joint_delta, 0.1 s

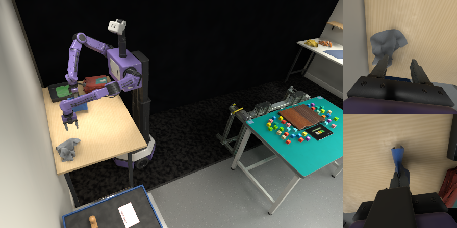R joints 130 7 33 102 -31 -51 74, 471 -77 961, 0 0 -100, -12 -99 0, 6. L joints 111 35 46 71 96 80 -96, 610 289 981, 0 0 -100, -99 12 0, 60. Torso joints 811. Base. Camera 761 1651 2219, -47 -60 -65, -83 56 8

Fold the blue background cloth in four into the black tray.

R489522490476503484471496 L500499500500500500500500
